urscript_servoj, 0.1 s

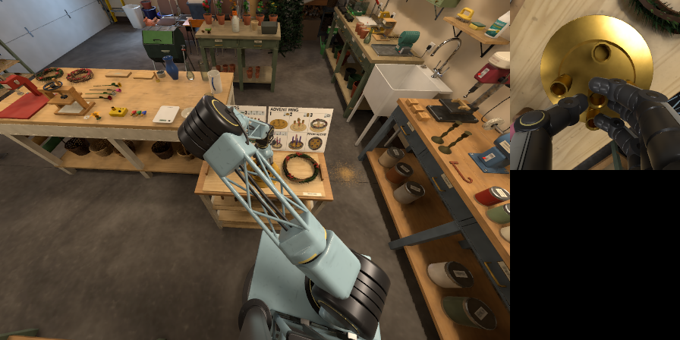R joints -64 61 -48 104 63 47 112, 629 327 104, 0 0 -100, -63 -78 0, 24, tips 0 -21 175, 30 0 170, 0 27 180, -30 10 175. Torso joints 705. Camera 10 221 965, 55 13 -83, 23 -97 0
servoj([-1.1234, 1.0626, -0.8346, 1.8123, 1.0989, 0.8151, 1.9506])
rq_move(214)
set_thumb([0.000, -0.021, 0.175])
set_index([0.030, 0.000, 0.170])
set_middle([0.000, 0.027, 0.180])
set_ring([-0.030, 0.010, 0.175])
set_torso([0.705])

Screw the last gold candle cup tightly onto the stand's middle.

servoj([-1.1255, 1.0587, -0.8357, 1.8211, 1.0996, 0.8130, 1.9530])
set_thumb([0.000, -0.020, 0.174])
set_index([0.030, 0.004, 0.171])
set_middle([0.000, 0.029, 0.180])
set_ring([-0.030, 0.012, 0.175])
